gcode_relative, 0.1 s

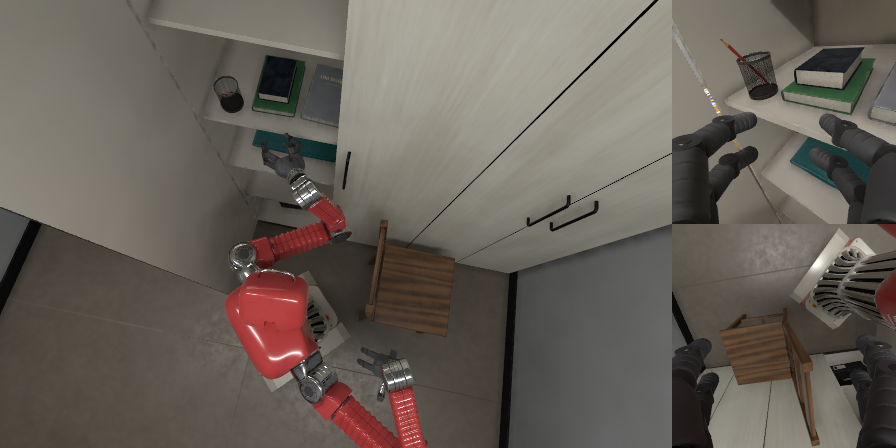R 260 -308 1126, 3 3 -100, -61 79 0, 126, tips 18 -74 147, 18 74 147, -18 74 147, -18 -74 147. L 345 460 1302, 8 96 -27, 97 -14 -20, 56, tips 18 39 146, 18 -32 146, -18 -33 146, -18 33 146. Camera 152 -113 2365, 19 22 -96, 83 -55 4

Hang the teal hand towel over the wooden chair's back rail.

T2 G91 G1 X3.3 Y-3.0 Z-24.2 A1.3 B-0.1 C0.2 S60.3
T2 M100 (index) 0.0 -1.3 -0.5
T2 M100 (middle) 0.0 -2.3 -0.5
T2 M100 (ring) 0.0 2.4 -0.5
